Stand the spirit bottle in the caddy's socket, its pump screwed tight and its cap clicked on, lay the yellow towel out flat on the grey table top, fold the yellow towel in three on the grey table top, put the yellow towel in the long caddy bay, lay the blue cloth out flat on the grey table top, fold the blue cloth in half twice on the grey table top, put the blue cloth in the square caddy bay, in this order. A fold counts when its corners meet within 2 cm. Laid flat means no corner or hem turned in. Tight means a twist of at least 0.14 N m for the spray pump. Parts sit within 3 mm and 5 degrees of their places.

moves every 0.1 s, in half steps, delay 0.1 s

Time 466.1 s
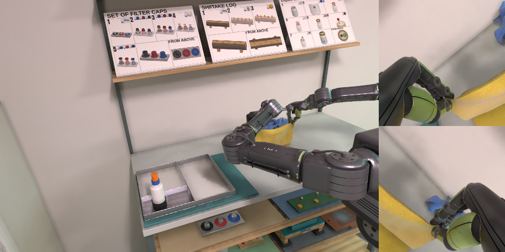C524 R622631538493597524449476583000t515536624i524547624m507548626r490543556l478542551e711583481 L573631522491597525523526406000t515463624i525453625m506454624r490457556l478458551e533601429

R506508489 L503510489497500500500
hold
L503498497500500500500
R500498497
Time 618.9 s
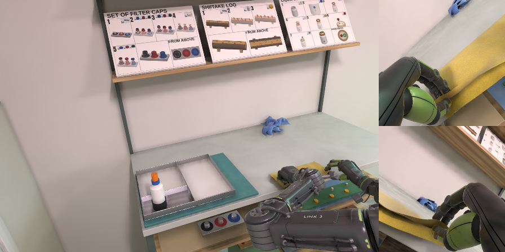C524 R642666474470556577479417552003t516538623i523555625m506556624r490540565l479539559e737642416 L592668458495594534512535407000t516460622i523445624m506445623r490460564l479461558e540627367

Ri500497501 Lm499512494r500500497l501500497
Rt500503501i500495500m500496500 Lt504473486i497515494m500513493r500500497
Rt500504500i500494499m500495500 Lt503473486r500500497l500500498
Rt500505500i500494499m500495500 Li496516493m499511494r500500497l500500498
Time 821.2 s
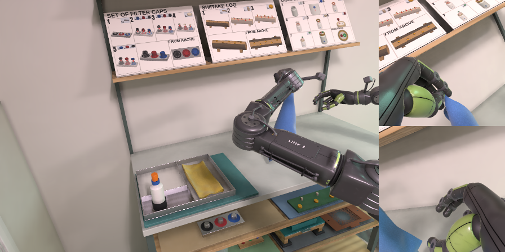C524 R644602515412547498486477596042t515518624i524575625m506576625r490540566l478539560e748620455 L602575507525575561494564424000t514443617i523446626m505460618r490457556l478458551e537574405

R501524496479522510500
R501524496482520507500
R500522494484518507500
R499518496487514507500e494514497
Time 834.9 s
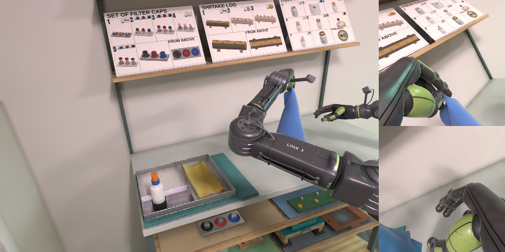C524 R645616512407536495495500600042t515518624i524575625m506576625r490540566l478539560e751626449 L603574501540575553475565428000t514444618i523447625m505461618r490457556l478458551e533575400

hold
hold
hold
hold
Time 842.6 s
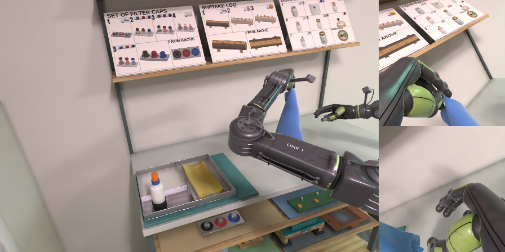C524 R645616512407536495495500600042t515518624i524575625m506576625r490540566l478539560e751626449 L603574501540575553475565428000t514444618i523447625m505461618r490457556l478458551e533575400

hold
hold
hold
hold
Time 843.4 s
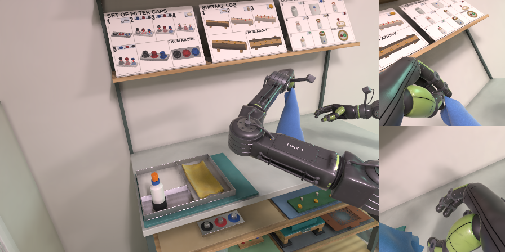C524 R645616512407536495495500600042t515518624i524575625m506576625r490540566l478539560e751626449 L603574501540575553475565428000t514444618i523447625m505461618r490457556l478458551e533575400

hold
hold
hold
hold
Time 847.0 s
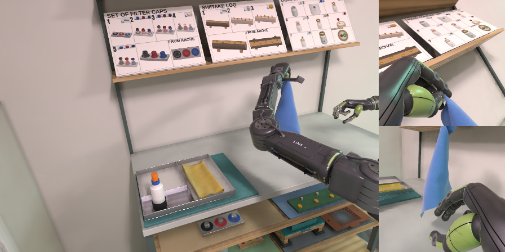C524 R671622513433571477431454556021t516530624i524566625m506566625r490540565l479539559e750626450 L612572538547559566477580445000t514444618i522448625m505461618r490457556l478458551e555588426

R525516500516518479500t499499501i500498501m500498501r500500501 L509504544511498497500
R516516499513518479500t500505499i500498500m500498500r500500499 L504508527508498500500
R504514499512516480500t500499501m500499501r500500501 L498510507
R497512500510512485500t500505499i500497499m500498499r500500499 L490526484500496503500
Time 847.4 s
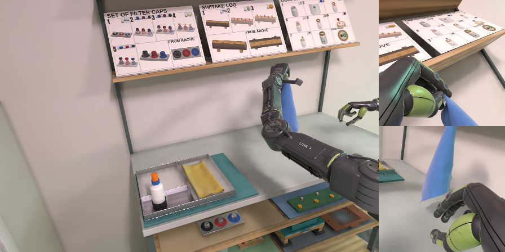C524 R676626514443582493433458561016t515532624i524564625m506564625r490540566l479539559e759621444 L614574546547554570477584450000t514444618i522448625m505461618r490457556l478458551e568594433

R494512500507510487500t500498500i500501500m500500501r500500501 L486544466497494503500e445506475
R493512501504510487500t500503499i500498500m500498499r500500499 L482554456496496504500
R494510503504510487500t500498500i500501500m500501500r500500501 L482554453494498506500
R497508503504508490500t500503500i500499500m500498499r500500499 L484552454491498506500e447482465
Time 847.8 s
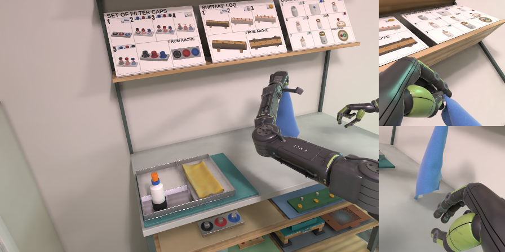C524 R676629516451587501433462564014t515534623i524562625m506562625r490540566l479539559e761618443 L611584540543557570477582448000t514443618i522448625m505461618r490457556l478458551e558595427

R497508500504504493500t501508498i499497499m500496499r500500497l500500498 L487544457493500504500
R499504499501502496500t501514495i499494498m500493497l500500497 L492526472496500501500
Rt501512496i499494498r500500497
Rt499491503i501502502m500503502r500500502l500500502 L500496494
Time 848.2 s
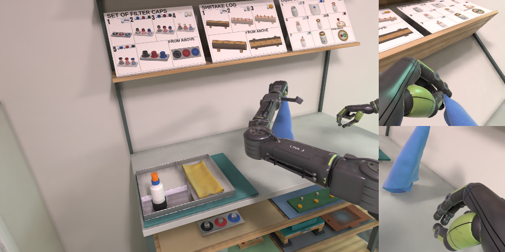C524 R676631516455589504434464566000t516544620i523558623m506557623r490540563l479539557e761617444 L609592534541560568475579445000t514443618i522448625m505461618r490457556l478458551e549593421

Rr500500502l500500502
Rr500500502
R497496497i500501500r500500502l500500501
hold
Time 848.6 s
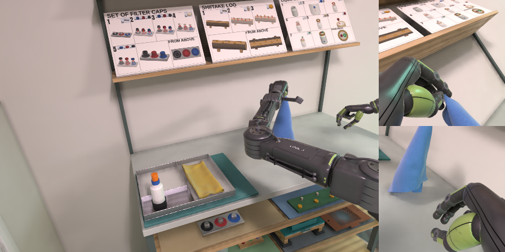C524 R676631516455589504434464566013t515533624i524561626m506561625r490540565l479539559e761617444 L609592534541561568475579444000t514443618i522448625m505461618r490457556l478458551e548592421

hold
L499496496
hold
hold
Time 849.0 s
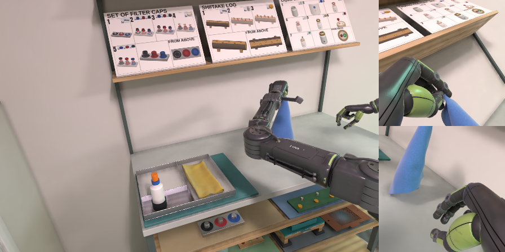C524 R676631516455589504434464566014t515532625i524562625m506561625r490540566l479539559e761617444 L609592533541561568475579444000t514443618i522448625m505461618r490457556l478458551e548592421

hold
hold
R496502499501502496500 L493518479497500503500e486514488
R493504501503504494500 L485536462493498504500
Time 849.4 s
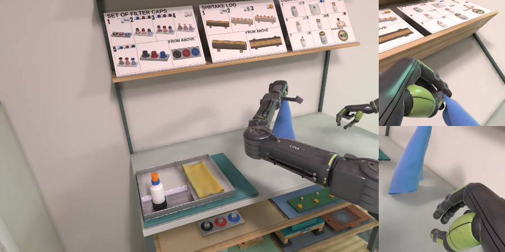C524 R676631516456590504434464566014t515532625i524562625m506561625r490540566l479539559e761617444 L609592533541561568475579444000t514443618i522448625m505461618r490457556l478458551e548592421

R489504500503504494500 L481544454493498504500
R490500501503504494500i500499500 L484540454494500503500
R492504500502506493500 L484546454493500504500
R493506501502506493500t500501500m500499500 L482544456493498504500
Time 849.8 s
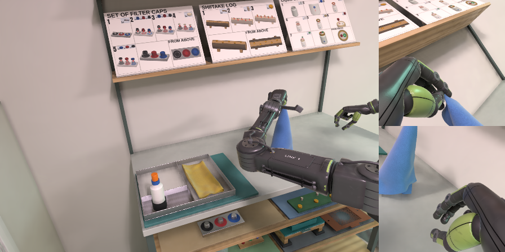C524 R674633517460591507434466567014t515532625i524561626m506561625r490540566l479539559e760618445 L605602524539566565473575440000t514443618i522448625m505461618r490457556l478458551e542599415

R492506500502504493500 L481544454493498504500
R490504501502504493500 L482544453493500504500
R490504501503504494500 L482540453493500504500
R492506500503504494500 L484540454493498504500
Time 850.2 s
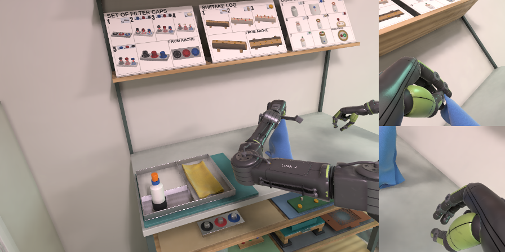C524 R673634518465593510435469569012t515533625i524561625m506560625r490540566l479539559e758619447 L601612515536570562471571436000t514443618i522447625m505461618r490457556l478458551e537606407

R492506500502504493500 L484542454493498504500
R492504500500504494500 L482542456493498504500
R492504500501504496500 L482542456493498504500
R490504501501504496500 L482542456493498504500
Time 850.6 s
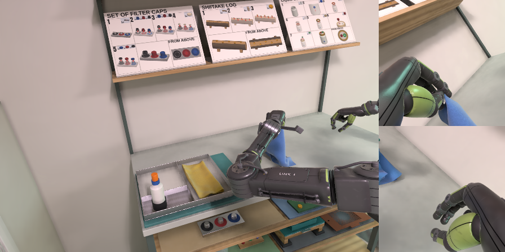C524 R671636519469594511436471571012t515533625i524561625m506560625r490540566l479539559e756619448 L597622505532574559470567432000t514443618i522447625m505461618r490457556l478458551e532611399

R490504501500504494500 L482542456493498504500
R490504501500502494500 L482542456493498504500
R490506501501502496500 L482544456493498504500
R492506500503504494500 L482544456493498504500
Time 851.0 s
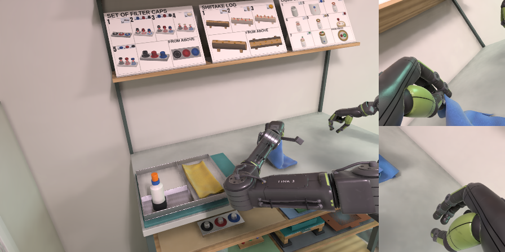C524 R669638520473595512436473572012t515533624i524561625m506560625r490540566l479539559e754620450 L593631496529578555469562428000t514443618i522447625m505461618r490457556l478458551e529615390

R490504498502504493500 L484542457493498504500
R489502500500504494500 L484540457493498504500
R489502500501504496500 L482540456493498504500
R492504500501504496500 L484542454493498504500
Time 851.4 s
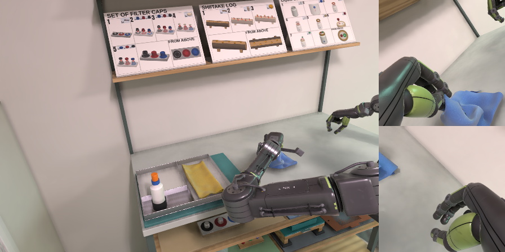C524 R667639520477596514438475574012t515533624i524561625m506560625r490540566l479539559e752621452 L589641487526582551469557424000t514443617i522447625m505461618r490457556l478458551e526617382

R492504500500502494500 L484540454493496504500
R492504500500504494500 L484538454494496506500
R493504498503504494500 L482538453493496507500
R492502497503504494500 L482538453491496506500
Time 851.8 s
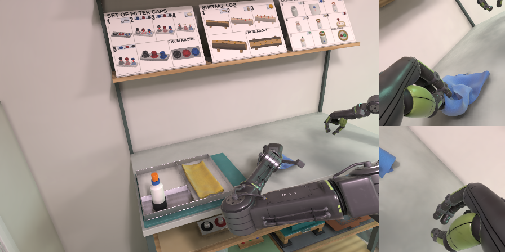C524 R665641521482597515439477576012t515533624i524561625m506560625r490540566l479539559e749622453 L585650477522585548468553421000t514443617i522447625m505461618r490457556l478458551e525619373

R490502498502504493500 L482536453493496504500
R492502500500504494500 L482536453493496504500
R494504500501504496500 L484534454494496506500
R496504499501502496500 L488530459494498506500
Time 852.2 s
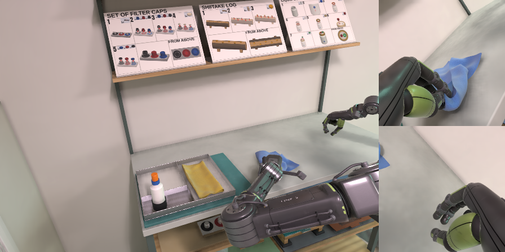C524 R664642521486598516440479577012t515533624i524561625m506560625r490540566l479539559e747622455 L581659467517588544469547417000t514443617i522447625m505461618r490457556l478458551e524618364

R497502497 L491524464
R499500499 L493516473497500500500
L496508484497500500500
hold
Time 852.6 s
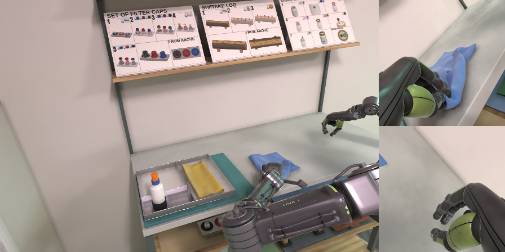C524 R663642521488598517440479577012t515533625i524561625m506560625r490540566l479539559e746623455 L579664461515590542469544416000t514443617i522447625m505461618r490457556l478458551e523617358

hold
hold
hold
hold
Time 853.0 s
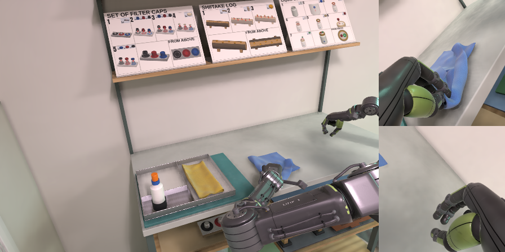C524 R663643521488598517440479577012t515533624i524561625m506560625r490540566l479539559e746623455 L579664460515590541469544416000t514443617i522447625m505461618r490457556l478458551e523617357

R501496499 L501498501
L503500503
hold
R501498499
hold
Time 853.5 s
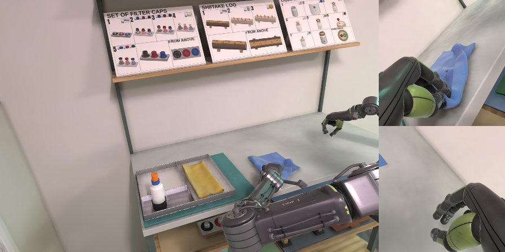C524 R663642521488598517440479577012t515533624i524561625m506560625r490540566l479539559e746623455 L579664461515590541469544416000t514443617i522447625m505461618r490457556l478458551e523617358

hold
L500496497
R501498499 L499494496t504494497i498511495m500498502r500501502l500501501
L497490491t502518505i501493500m500480507r500501503l501502505
L496486487t501521507i501494500m500482507r500502508l501503506
L496482484500498500500t501537507i501484500m500470507r500501505l501502506
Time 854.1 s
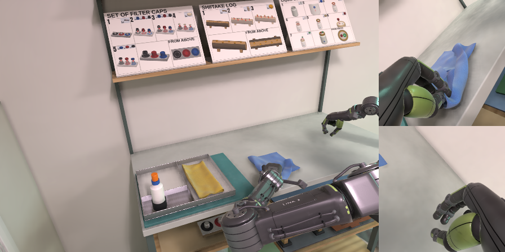C524 R663642521488598517440479577012t515533625i524561625m506560625r490540566l479539559e746623455 L578663460515590541469544416000t515443617i523447624m505459617r490458559l479460554e523616357

L495478483t501533509i500488501m500482508
L493476484499498501500t499540504i499482500m501477506r500500502
L493472487499498501500t499508500i499495500m501493501l500500502
L495474489497498500500t499501499i500496500m501491500r500500502
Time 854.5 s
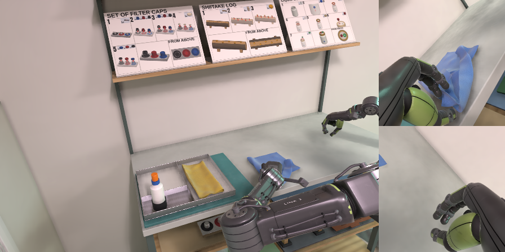C524 R663642521488598517440479577012t515533624i524561625m506560625r490540566l479539559e746623455 L577658457514590541470543415038t516483625i524427625m505434625r490459564l479461558e522613354

L496474487497498500500t499493500i500503500m501497500r500500502
L497474489499498501500t500496500
L499474493499498501500t500498500i500499500
L499478496t500494499i500502499m500503499r500500499l500500499
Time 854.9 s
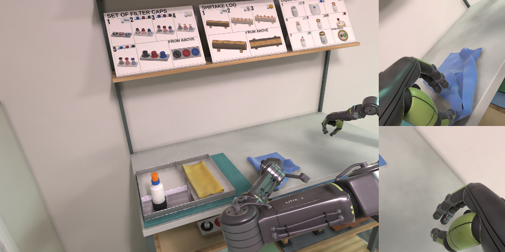C524 R663642521488598517440479577012t515533624i524561625m506560625r490540566l479539559e746623455 L576653455513591539471542414035t515478624i524429625m507429625r490460566l479461560e522608351

L500484497t500499500i500501500m499500500r499500500
L501490499t500495499i500503500m500502499r500500499
Lt501490498i500505499m500505499r500500497l500500498
Lt500501500i500501500m500500501r500500501l500500501
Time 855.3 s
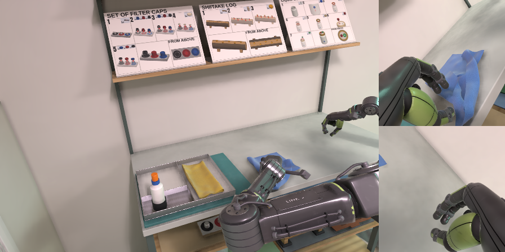C524 R663642521488598517440479577012t515533624i524561625m506560625r490540566l479539559e746623455 L575651454513591539471541414029t515474624i524430625m506431624r490460565l479461559e521607351

Lt500505501i500499501m500498501l500500501
R500498497t500499500i500501500m500501500 Lr500500502
R490498490503500503500 L501498501500498500500i500499500
R476500481506500506500t500498500i500502500m500502500 L501498504503496500500
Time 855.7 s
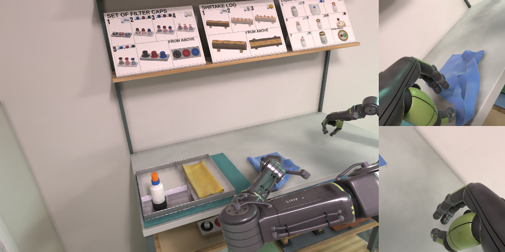C524 R663642521488598517440479577013t515533624i524561625m506561625r490540566l479539559e746623455 L576651455513591539471541414031t515476624i524430626m506430625r490460566l479461560e521607351

R464506471508498506500 L503498506504496499500
R454510464510498507500t500497500i500503500m500503500e490518496 L503500506504496499500
R445512461511498509500i500502500 L500502508507494499500
R443512461513498510500t500497500i500503500m500503500 L498502510507492499500
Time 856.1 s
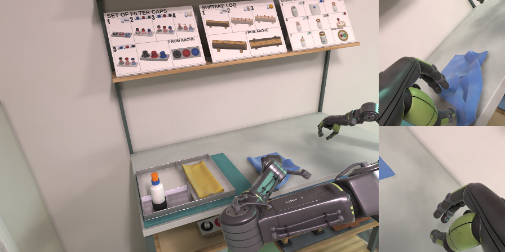C524 R654644515482596523441471575018t515530625i524564625m506563625r490540566l479539559e744626455 L576651456512590542475544414032t515476624i524430625m506430625r490460566l479461560e522609352

R443514461514498512500 L501504510506492497500
R441514462514498512500t500497500i500503500m500503500 L501504510507494499500
R440516464513498510500 L501506510507494499500
R438518468513498510500t500496500i500503500m500504500 L500508511507492499500
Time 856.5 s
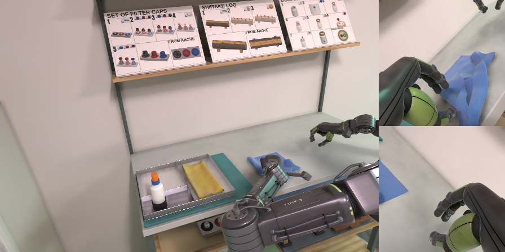C524 R641647507474591532442459571024t515527625i524567625m506567625r490540566l479539559e739634453 L575652459511587547480549415032t515476624i524430625m506430625r490460566l479461560e522612353

R440518469514498512500 L498510510507492499500
R440518472514500512500i500502500 L500508508507494499500
R438518474510500507500 L501508507504494499500
R434520475504502504500 L500512508503492500500
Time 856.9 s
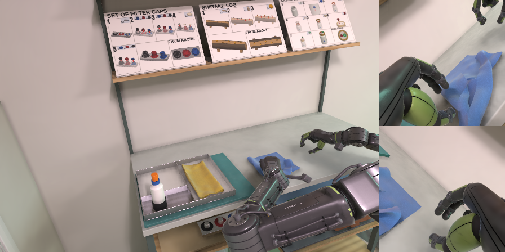C524 R627651501467586540445448566030t515524624i524569625m506570625r490540566l479539559e729644450 L575654462510585552485553417032t515476624i524430625m506430625r490460566l479461560e524617353

R432524479501504501500e432528493 L498518510501492501500e505518511
R435528482 L498520510500492500500
R452530488501502501500 L498524507500494500500
R470534490501502501500 L500528506500496500500
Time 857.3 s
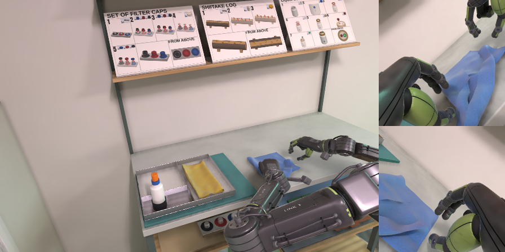C524 R612657497467585542447447566031t515524624i524570625m506570625r490540566l479539559e715651448 L574658464507585553490553416032t515476624i524430625m506430625r490460566l479461560e525621355

R486534494500502500500 L501528504
R493530498 L501524501
R499518501 L501514499
hold
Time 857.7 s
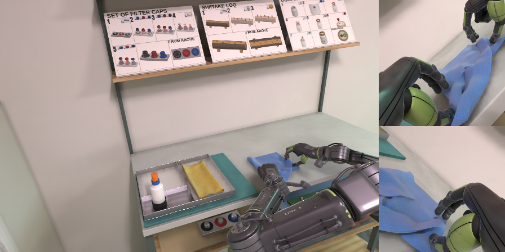C524 R609664497468585542448447567031t515524624i524570625m506570625r490540566l479539559e711655445 L574665465506585553491553416032t515476624i524430625m506430625r490460566l479461560e527626355

R501498499
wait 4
R504496501
hold
R503498500
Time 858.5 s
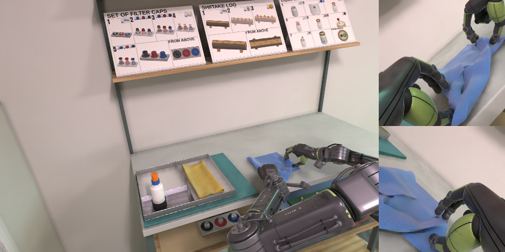C524 R609665497468585542448447567031t515524624i524570625m506570625r490540566l479539559e711655445 L574665465506585553491553416032t515476624i524430625m506430625r490460566l479461560e527626355

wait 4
L503500500
R501500499
L501502499
hold
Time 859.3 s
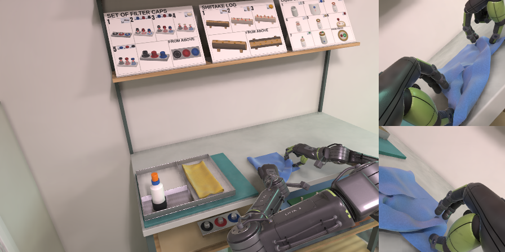C524 R609665497468585542448447567031t515524624i524570625m506570625r490540566l479539559e711655444 L574665465506585553491553416032t515476624i524430625m506430625r490460566l479461560e527626355

hold
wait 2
R503500500
hold
R504502499 L503500500
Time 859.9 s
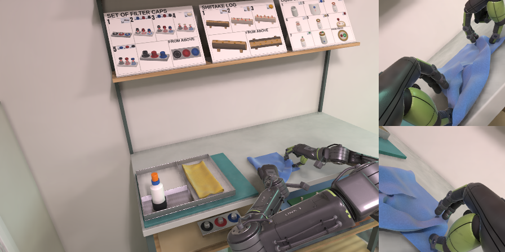C524 R609665497468585542448447567031t515524624i524570625m506570625r490540566l479539559e711655444 L574665465506585553491553416032t515476624i524430625m506430625r490460566l479461560e527627355

hold
R501502499 L501502499
L501502499
Rt500498500
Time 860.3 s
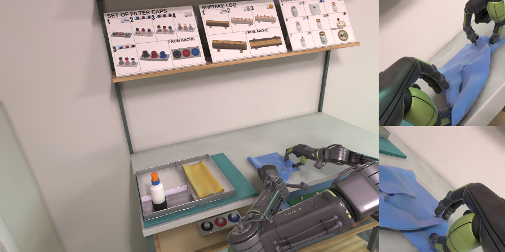C524 R609665497468585542448447567030t515525624i524570625m506570625r490540566l479539559e711655444 L574666465506585553491553416031t515475624i524430625m506430625r490460566l479461560e527627355

Rt501498500
Rt501497500
Lt500502501
hold
Rt501497501 Lt500503501
hold
R506500497t501496501 L503500500500498500500
R511500495500502500500 Lt499504500
R517500492 L503502500501496501500
